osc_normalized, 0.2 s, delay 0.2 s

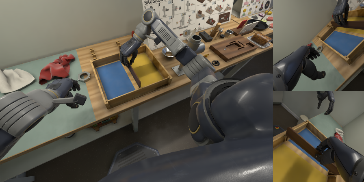R 531 -187 963, -1 10 -100, -12 99 10, 0, tips 15 40 123, 22 55 125, 4 54 125, -13 52 122, -27 52 109. L 401 95 1021, 14 -4 -99, -96 26 -14, 60, tips 15 -9 124, 21 -84 125, 4 -84 125, -12 -85 121, -28 -87 109. Base. Head -25 58. Camera 96 -29 1426, 48 -22 -85, -42 -91 0

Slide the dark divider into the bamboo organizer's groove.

[0.004, 0.004, -0.009, 0.000, 0.000, 0.000, 1.00, 0.000, 0.000, 0.000, 0.000, 0.000, 0.000, 0.000, 0.000, 0.000, 0.000, 0.000, 0.000, 0.000, 0.000, 0.000, 0.000, 0.000, 0.000, 0.000, 0.000, 0.000, -0.25, 0.000, 0.000, 0.000, 0.000, 0.000, 0.000, 0.000, 0.000, 0.000, 0.000, 0.000, 0.000, 0.000, 0.000, 0.000, 0.000, 0.000, 0.000, 0.000, 0.000]
